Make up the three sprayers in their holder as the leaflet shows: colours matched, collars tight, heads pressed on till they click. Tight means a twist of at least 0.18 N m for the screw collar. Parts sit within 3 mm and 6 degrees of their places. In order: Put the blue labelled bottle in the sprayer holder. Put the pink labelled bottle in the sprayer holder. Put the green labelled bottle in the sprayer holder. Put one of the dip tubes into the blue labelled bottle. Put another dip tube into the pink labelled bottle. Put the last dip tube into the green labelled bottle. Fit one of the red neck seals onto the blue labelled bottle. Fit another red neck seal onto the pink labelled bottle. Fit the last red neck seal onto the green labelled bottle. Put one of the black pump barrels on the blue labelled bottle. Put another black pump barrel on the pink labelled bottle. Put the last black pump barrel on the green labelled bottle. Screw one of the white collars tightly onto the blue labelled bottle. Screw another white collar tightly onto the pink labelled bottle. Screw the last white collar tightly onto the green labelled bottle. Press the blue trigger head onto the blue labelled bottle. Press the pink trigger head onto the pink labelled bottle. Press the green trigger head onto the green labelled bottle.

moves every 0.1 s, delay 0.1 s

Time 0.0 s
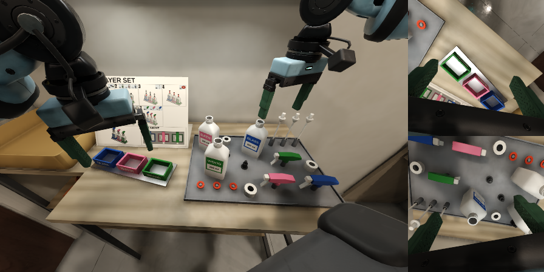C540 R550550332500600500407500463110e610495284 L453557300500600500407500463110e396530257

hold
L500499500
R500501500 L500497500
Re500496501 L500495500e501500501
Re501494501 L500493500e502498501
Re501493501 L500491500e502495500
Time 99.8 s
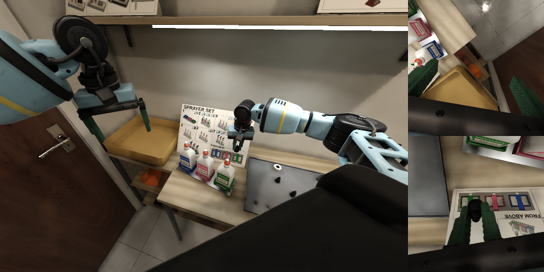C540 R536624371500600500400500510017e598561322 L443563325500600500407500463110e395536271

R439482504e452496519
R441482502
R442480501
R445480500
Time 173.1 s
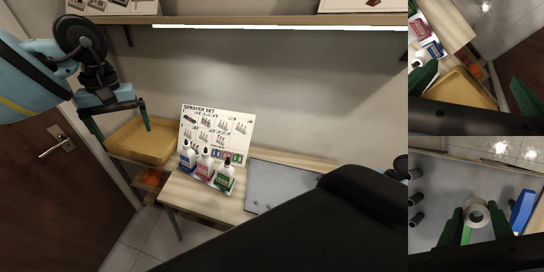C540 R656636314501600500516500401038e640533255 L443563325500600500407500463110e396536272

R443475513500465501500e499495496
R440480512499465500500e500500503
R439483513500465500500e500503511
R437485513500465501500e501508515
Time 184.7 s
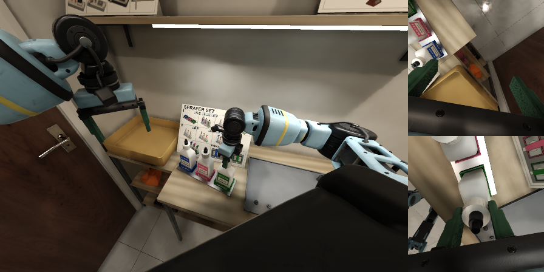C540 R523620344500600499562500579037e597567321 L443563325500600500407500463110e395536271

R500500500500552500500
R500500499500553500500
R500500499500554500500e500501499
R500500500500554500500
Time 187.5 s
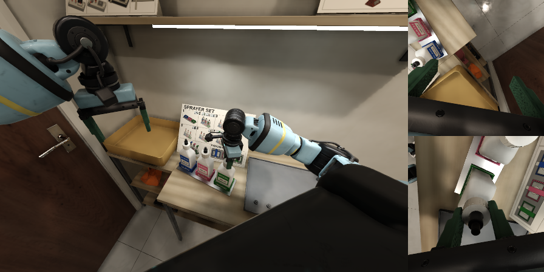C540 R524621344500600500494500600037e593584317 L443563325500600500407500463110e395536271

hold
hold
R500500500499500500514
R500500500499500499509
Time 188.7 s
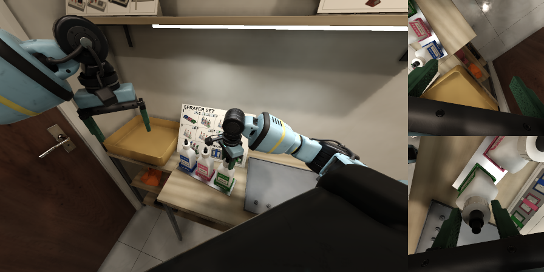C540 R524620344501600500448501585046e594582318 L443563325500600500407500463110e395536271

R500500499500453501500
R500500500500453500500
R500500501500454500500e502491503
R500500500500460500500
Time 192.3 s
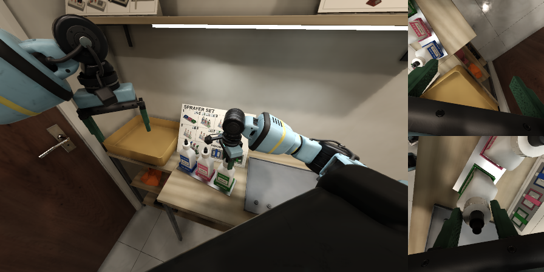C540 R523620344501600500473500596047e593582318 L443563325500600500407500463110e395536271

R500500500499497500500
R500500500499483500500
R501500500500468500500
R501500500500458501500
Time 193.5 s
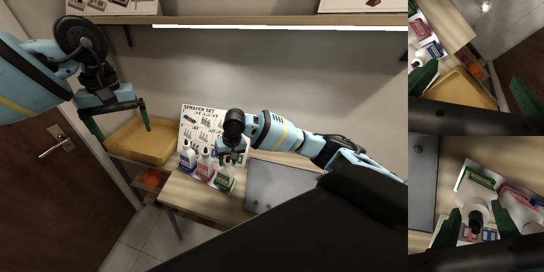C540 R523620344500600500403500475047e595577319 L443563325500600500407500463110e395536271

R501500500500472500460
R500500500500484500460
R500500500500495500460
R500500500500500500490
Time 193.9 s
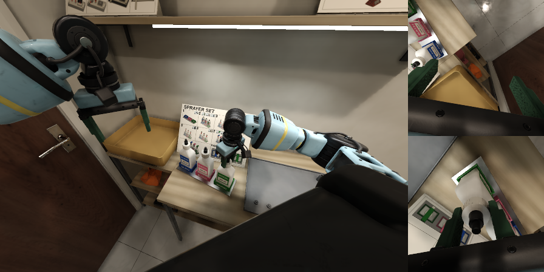C540 R524620344500600500424500435037e596576319 L443563325500600500407500463110e395536271

R500500500500501500490
R500500500500506500490
R500500500500511500500e500498501
R499500500500509500500
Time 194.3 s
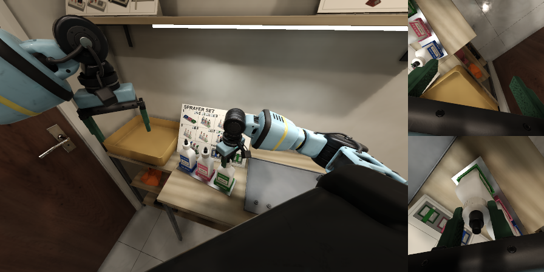C540 R524620344500600500420500439036e596576319 L443563325500600500407500463110e395536271

hold
hold
R500500500
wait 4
R500501500
hold
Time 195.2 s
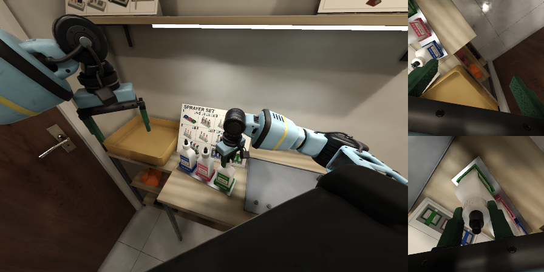C540 R524620344500600500417500444036e596575320 L443563325500600500407500463110e395536271

hold
R500501500500501500514
hold
hold
hold
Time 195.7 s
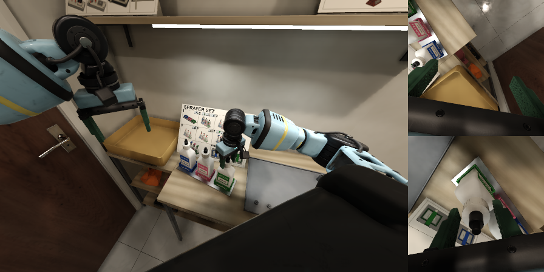C540 R524620344500600500417500444050e596575319 L443563325500600500407500463110e396536271

R500494500
R500483501
R505473498500499500488
R514467492500497500500
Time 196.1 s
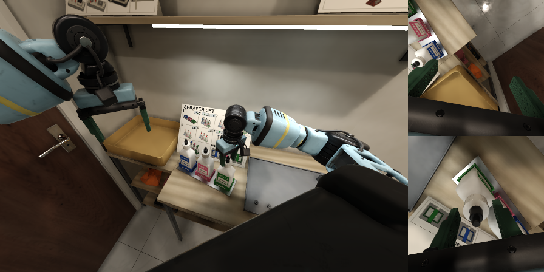C540 R524615344500600500417500444050e596574320 L443563325500600500407500463110e395536271

R528473483500495500500
R543489475500493500500
R553504470500492500500
R557513469499491500500
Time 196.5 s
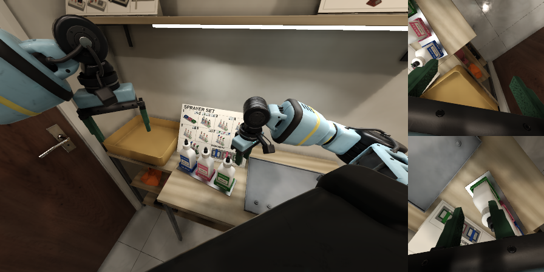C540 R538607336500600501422500437038e608568314 L443563325500600500407500463110e396536271

R558517471499490500500
R558519476500490500500
R558518479500490499500
R558516479499490499500
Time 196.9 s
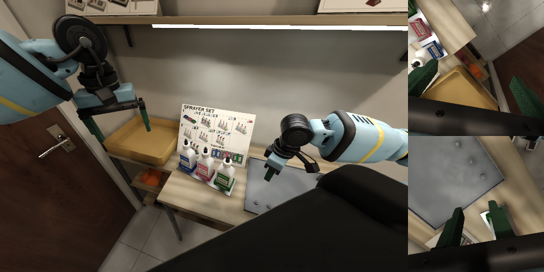C540 R564615324500600501432500426038e630554292 L443563325500600500407500463110e395536271

R558514478499491500500e516453447
R560514478500491500500e509456448
R561514479500490500500e503461453
R562515480500490500500e498468462
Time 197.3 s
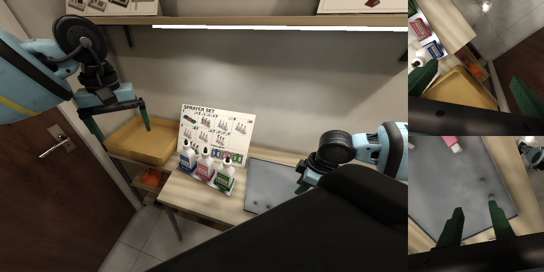C540 R590622315500600500444500417038e638534268 L443563325500600500407500463110e395536271

R563515482500490500500e497474467
R563515482500490500500e496482474
R562515480500490500500e497488479
R562514478500490499500e498493482
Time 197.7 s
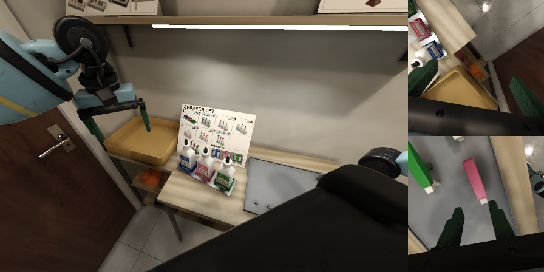C540 R618628306499600500457500410038e637522253 L443564325500600500407500463110e395536271

R558515478500491499500e500500486
R555518479500492499500e502506490
R545515483500494500500e503509492
R533511487
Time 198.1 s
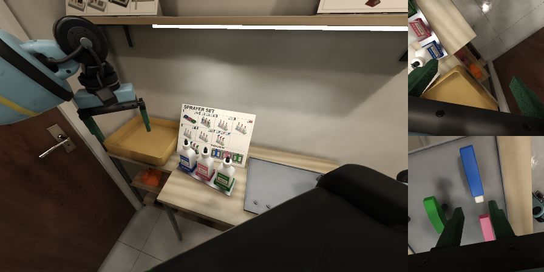C540 R642636297500600500468500405038e637522247 L443563325500600500407500463110e395537272

R519506492
R507502497
R501500499500500499500
hold
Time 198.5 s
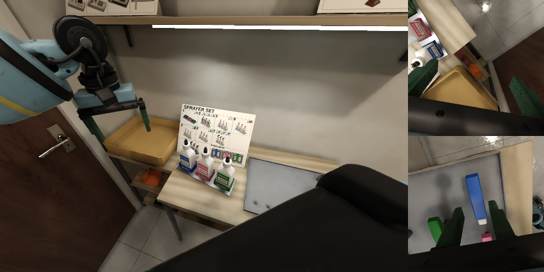C540 R649638294500600500470500405038e638524245 L443563325500600500407500463110e395536272

hold
R500507500
R499515499
R499520499500501500500
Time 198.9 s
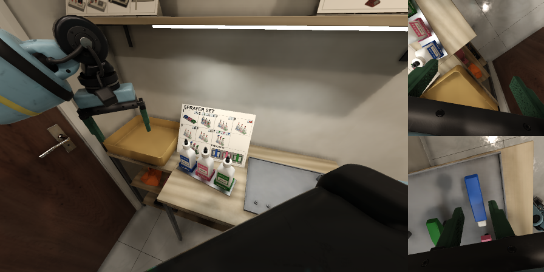C540 R649640294500600500470500405038e638525246 L443563325500600500407500463110e396536272

R499521498
R499516499
R500510501500500500462
hold
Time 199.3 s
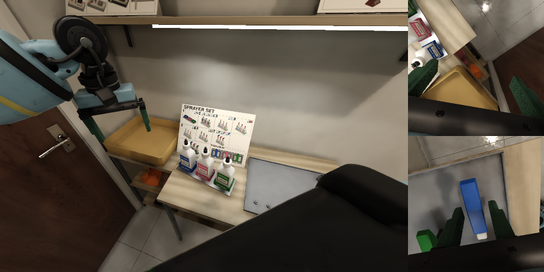C540 R649648293500600500469500405038e639529250 L443563325500600500407500463110e395536271

hold
R500500500
R499498500
R499489500
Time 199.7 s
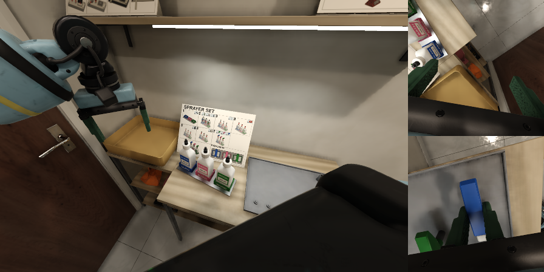C540 R649648294500600500469500405021e639529251 L443563325500600500407500463110e395536272

R497478501
R489466504500497500500
R480458509500495500500
R467460515500492500500
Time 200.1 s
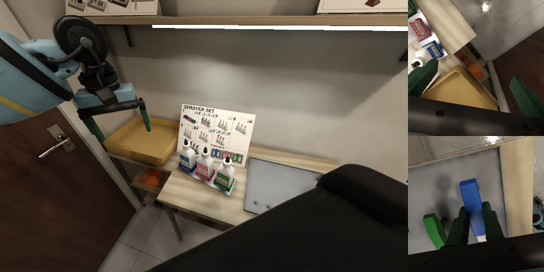C540 R644634296501600500473500404021e636521245 L443563325500600500407500463110e395536272

R456467520500489500500e495487498
R450477522499488501500e498495506
R446483522500487501500e500500513
R442485522500486500500e502505519
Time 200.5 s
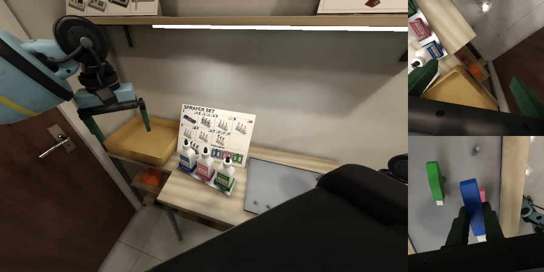C540 R626623303500600500488500401021e635517246 L443563325500600500407500463110e396536271

R441484523500486500500
R439486525500486501500
R439486527500486501500
R439485525500486500500
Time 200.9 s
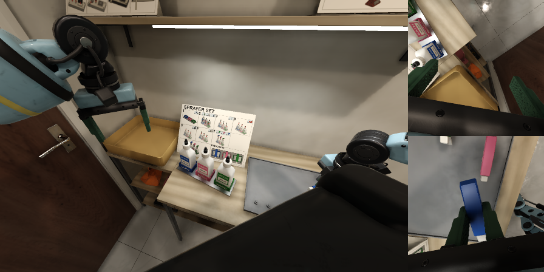C540 R597616316500600500512500401021e637525261 L443563325500600500407500463110e396536272

R440485521500486500500
R441485521500486501500
R442485522500486501500
R443485524500487500500
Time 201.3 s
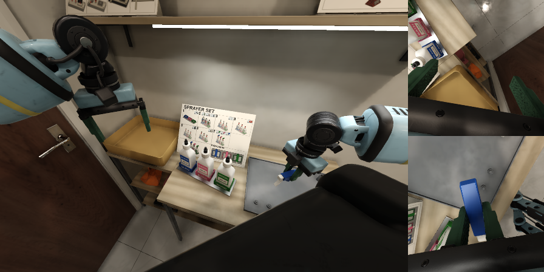C540 R574610324500600500531500405021e636538277 L443563325500600500407500463110e396536272

R442485525500487500500e462561562
R441486525500486500500e451550560
R439488524500486500500e444533555
R439492523500486500500e445511548
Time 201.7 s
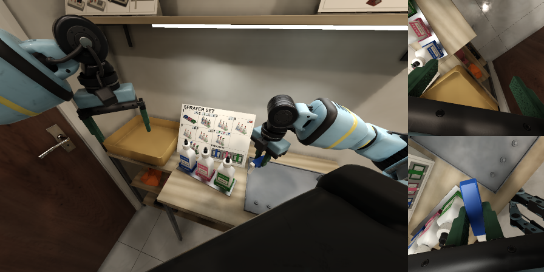C540 R544603336500600499552499414021e614567309 L443563325500600500407500463110e395536271

R440495525501486500500e447494542
R442498527500486500500e448487536
R443496530500486501500e447488530
R443496531501486501500e444493524
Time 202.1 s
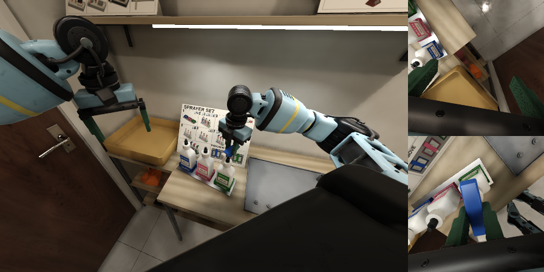C540 R522601346501600499567499426021e596564323 L443563325500600500407500463110e396537271

R443498531501486501500e441496519
R443498532501487501500e440494514
R445500532501488501500
R449502531501489501500
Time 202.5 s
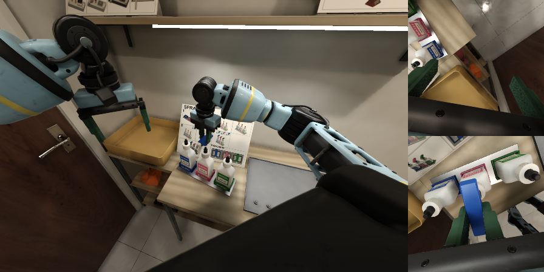C540 R497599360501600499581499441021e570561332 L443563325500600500407500463110e396536271

R453503529501492500500
R464505522501495500500
R477507514
R489506508
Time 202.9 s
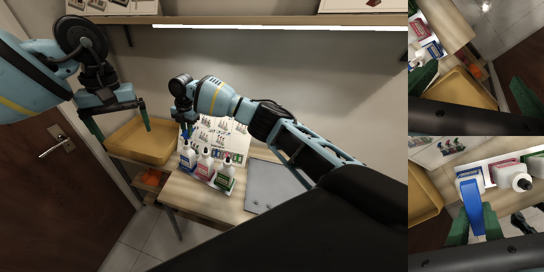C540 R478600370501600500587499450021e545557332 L443563325500600500407500463110e396536271

hold
R501501501500500501500
hold
hold
